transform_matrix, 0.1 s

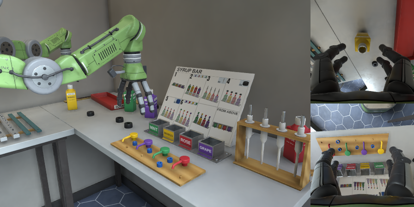R 482 -218 987, 0 0 -100, 0 100 0, 126, tips 18 -74 147, 18 74 147, -18 74 147, -18 -74 147. L 524 548 980, 0 0 -100, 94 -34 0, 79, tips 18 48 147, 18 -47 147, -18 -47 147, -18 48 147. Base. Camera 30 -917 1220, 59 76 -27, 78 -62 -3
right matrix: -1.000 0.000 -0.001 0.482 0.000 1.000 -0.001 -0.218 0.001 -0.001 -1.000 0.987; gripper: 0.126; thumb: 0.018 -0.074 0.147; index: 0.018 0.074 0.147; middle: -0.018 0.074 0.147; ring: -0.018 -0.074 0.147
left matrix: 0.337 0.942 0.001 0.524 0.942 -0.337 0.001 0.548 0.001 0.000 -1.000 0.980; gripper: 0.079; thumb: 0.018 0.048 0.147; index: 0.018 -0.047 0.147; middle: -0.018 -0.047 0.147; ring: -0.018 0.048 0.147
base: 0.000 0.000 0.000

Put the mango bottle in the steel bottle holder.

right matrix: -1.000 0.000 0.000 0.482 0.000 1.000 0.000 -0.218 0.000 0.000 -1.000 0.987
left matrix: 0.329 0.944 0.000 0.524 0.944 -0.329 0.000 0.545 0.000 0.000 -1.000 0.950; index: 0.018 -0.048 0.146; middle: -0.018 -0.048 0.146
